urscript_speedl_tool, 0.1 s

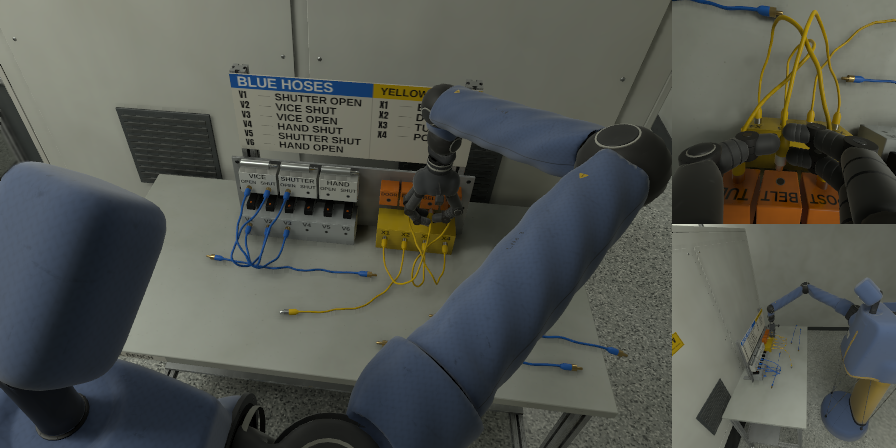R 244 928 947, 1 100 2, -99 0 12, 4, tips 0 -16 159, 15 8 160, -15 13 160. Base. Camera 1073, 0 71 71, 100 0 0

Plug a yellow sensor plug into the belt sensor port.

speedl(in_tool([-0.068, 0.005, 0.002, -0.03, 0.27, -0.35]), a=5)
rq_move(255)
set_thumb([0.000, 0.000, 0.000])
set_index([0.000, 0.000, 0.000])
set_middle([0.000, 0.000, 0.000])
set_base([0.000, 0.000, 0.00])
